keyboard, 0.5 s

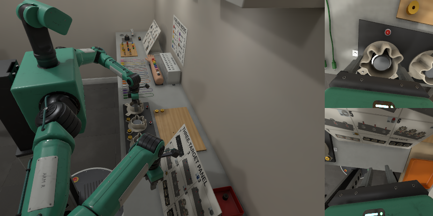R -22 702 419, 0 100 0, 48 0 -88, 36. L -162 866 1105, 0 100 0, 19 0 -98, 96. Base. Camera 900, 2 62 78, 100 -3 0

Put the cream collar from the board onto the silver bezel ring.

L> f6 w1 x10
